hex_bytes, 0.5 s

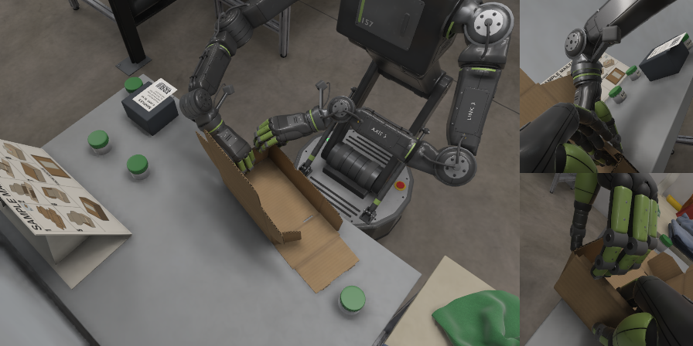R -76 988 647, 5 100 -2, 79 -5 -61, 3, tips 22 48 122, 21 68 125, 4 65 124, -12 60 121, -27 63 109. L 2 937 679, -46 89 -6, 88 46 11, 46, tips 15 -15 125, 21 -78 125, 5 -75 126, -12 -79 122, -28 -81 109. Base. Camera 1801, -2 85 53, 100 2 0

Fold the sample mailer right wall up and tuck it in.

8028047FF800800800FFF7E77BA81A7F981880980C81680380081280180080C80D7FF8057FA80080080088C8008008008008008007FF77A82A800800800800800800800800800
